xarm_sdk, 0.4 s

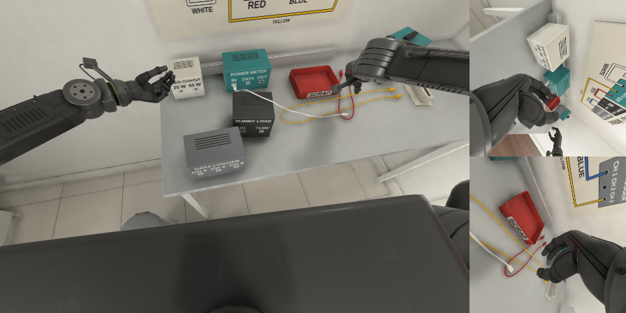R 500 -416 151, -4 -50 -86, 100 -9 0, 23, tips 12 22 104, 20 57 106, 5 58 105, -8 34 55, -18 33 50. L 554 131 206, 33 -89 31, -38 17 91, 24, tips 13 -21 105, 20 -58 105, 6 -58 105, -8 -34 56, -18 -33 51. Base. Head -7 64. Camera 112 0 559, 43 -6 -90, -12 -99 1
right.set_servo_cartesian([500.1, -415.5, 151.4, 179.7, 30.4, 84.8])
right.set_gripper_position(247)
right.move_thumb(12.2, 21.5, 104.5)
right.move_index(20.4, 57.5, 105.8)
right.move_middle(5.1, 57.6, 105.3)
right.move_ring(-8.0, 33.8, 55.1)
right.move_little(-17.7, 32.7, 49.8)
left.set_servo_cartesian([553.7, 131.1, 206.1, 71.1, -16.4, 25.9])
left.set_gripper_position(256)
left.move_thumb(12.5, -21.0, 104.8)
left.move_index(20.1, -58.1, 105.5)
left.move_middle(5.5, -57.6, 105.4)
left.move_ring(-8.2, -33.6, 55.7)
left.move_little(-18.1, -32.6, 50.6)
base.move(0.0, 0.0, 0.0)
head.move(-6.8, 64.3)

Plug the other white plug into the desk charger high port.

right.set_servo_cartesian([501.8, -422.2, 147.4, 179.9, 30.0, 84.9])
right.set_gripper_position(248)
right.move_thumb(12.2, 21.3, 104.5)
right.move_index(20.3, 57.5, 105.8)
right.move_middle(5.0, 57.6, 105.3)
right.move_ring(-8.0, 33.8, 55.2)
right.move_little(-17.5, 32.8, 49.8)
left.set_servo_cartesian([555.7, 124.0, 206.0, 71.6, -16.5, 25.8])
left.set_gripper_position(259)
left.move_thumb(12.7, -21.5, 104.8)
left.move_index(20.1, -58.1, 105.4)
left.move_middle(5.5, -57.7, 105.4)
left.move_ring(-8.3, -33.6, 55.8)
left.move_little(-18.0, -32.7, 50.6)
base.move(-0.9, 2.3, -0.1)
